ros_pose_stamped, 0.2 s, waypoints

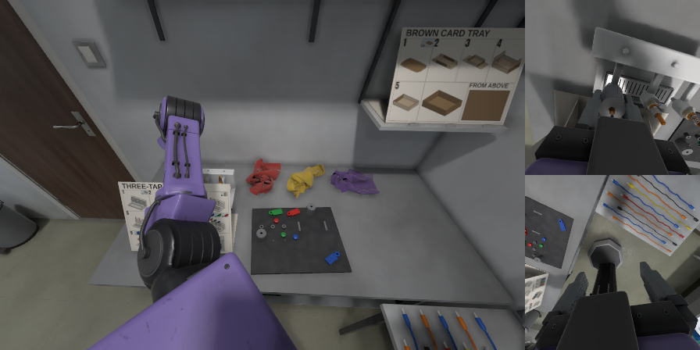R 392 -161 492, 0 0 -100, 0 -100 0, 94. L 177 765 144, 0 0 -100, 82 -58 0, 40. Base. Head 53 45. Camera 98 66 783, 42 56 -71, 80 -60 0
right_pose: {position: {x: 0.3918, y: -0.1608, z: 0.4925}, orientation: {x: -1.000, y: -0.001, z: 0.000, w: 0.000}}
right_gripper: {position: 0.0940}
left_pose: {position: {x: 0.1768, y: 0.7652, z: 0.1436}, orientation: {x: -0.888, y: -0.460, z: -0.001, w: 0.002}}
left_gripper: {position: 0.0397}
base: {forward: 0.0000, left: 0.0000, turn_left: 0.000}
head: {pan: 0.928, tilt: 0.791}

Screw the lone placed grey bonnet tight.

right_pose: {position: {x: 0.3920, y: -0.1613, z: 0.4925}, orientation: {x: -1.000, y: -0.001, z: -0.001, w: 0.001}}
left_pose: {position: {x: 0.1770, y: 0.7640, z: 0.1434}, orientation: {x: -0.982, y: -0.189, z: -0.001, w: 0.002}}
left_gripper: {position: 0.0317}
base: {forward: 0.0000, left: -0.0001, turn_left: 0.000}
